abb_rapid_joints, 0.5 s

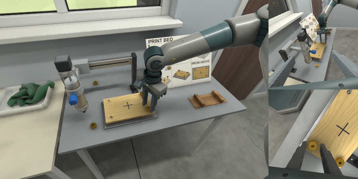R joints 107 39 -117 121 -87 69 -37, 508 -182 71, 0 1 -100, 90 43 0, 41. L joints 23 66 29 129 -55 83 -10, 402 311 391, 37 -82 -44, -91 -41 0, 110. Torso joints 603. Base. Head -14 44. Camera 134 -18 572, 70 -17 -70, -24 -97 0
T_ROB_R: MoveAbsJ [107.3,39.1,-117.4,121.4,-86.9,68.9,-36.7], vmax, fine, tool0;
T_ROB_R: g_MoveTo 40.8;
T_ROB_L: MoveAbsJ [23.2,66.2,29.5,129.4,-54.5,82.5,-9.9], vmax, fine, tool0;
T_ROB_L: g_MoveTo 110.0;
Set_torso [603.0];
Set_base [0.0,0.0,0.0];
Set_head [-13.9,43.9];

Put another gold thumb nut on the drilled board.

T_ROB_R: MoveAbsJ [106.7,35.4,-110.5,122.7,-82.7,61.4,-23.9], vmax, fine, tool0;
T_ROB_R: g_MoveTo 50.9;
T_ROB_L: MoveAbsJ [23.0,66.0,29.6,129.5,-54.7,82.7,-10.0], vmax, fine, tool0;
Set_torso [604.6];
